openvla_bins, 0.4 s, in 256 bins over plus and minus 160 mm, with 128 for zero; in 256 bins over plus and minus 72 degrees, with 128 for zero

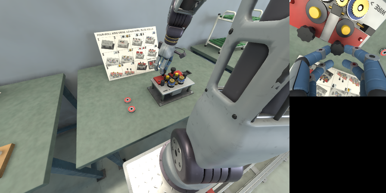R 96 -160 559, -13 58 80, -59 60 -54, 25, tips 18 -21 147, 18 20 146, -18 17 145, -18 -17 145. Base. Head -24 48. Camera 443, 0 -67 -74

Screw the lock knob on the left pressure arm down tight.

132 125 130 128 150 153 16 129 138 123 128 115 121 128 116 122 128 139 122 128 128 128 128 128
